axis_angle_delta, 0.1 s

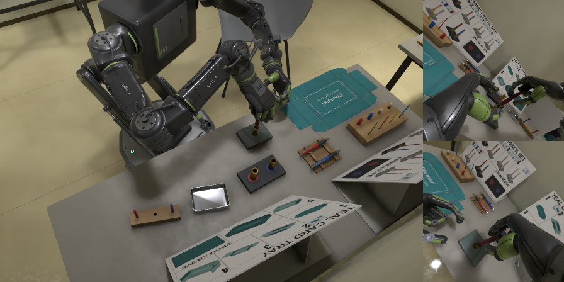R 486 -53 871, -1 0 -100, 100 0 -1, 20, tips 15 29 125, 24 64 126, 6 65 126, -10 40 66, -21 39 60. L 470 48 845, 0 -100 0, -100 0 0, 40, tips 15 -19 125, 24 -74 125, 6 -75 125, -10 -40 66, -22 -39 59. Base. Camera 706 -637 1640, -30 45 -84, 81 59 3

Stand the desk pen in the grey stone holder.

right position: 0.2 0.0 0.0; gripper: 1.1; thumb: 0.0 0.5 0.0; index: 0.0 -0.6 0.0; middle: 0.0 -0.6 0.0; ring: 0.0 0.0 0.0; little: 0.0 0.0 0.0
left position: 0.0 0.0 0.0; thumb: 0.0 0.0 0.0; index: 0.0 0.0 0.0; middle: 0.0 0.0 0.0; ring: 0.0 0.0 0.0; little: 0.0 0.0 0.0
